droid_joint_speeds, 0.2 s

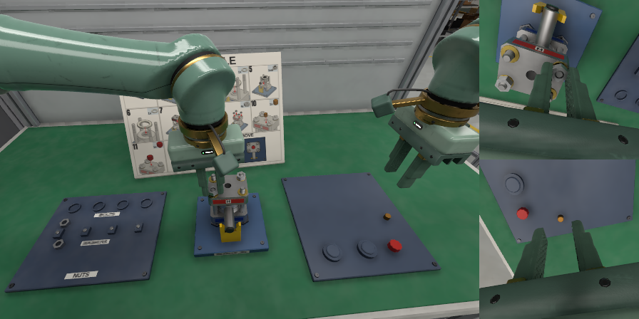R joints 125 59 -105 110 -113 111 -81, 469 -295 142, 0 0 -100, 100 8 0, 30. L joints 123 20 -105 104 -100 94 -118, 456 49 119, 1 -1 -100, -18 98 -1, 16. Torso joints 258. Base. Camera 184 -1 431, 75 0 -67, 0 -100 0

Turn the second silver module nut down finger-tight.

[0.00, 0.00, 0.00, 0.00, 0.00, 0.00, 0.00, 0.73, 0.04, -0.01, -0.05, 0.00, 0.06, -0.07, -1.44, 0.90, 0.000, 0.000, 0.000, 0.00]
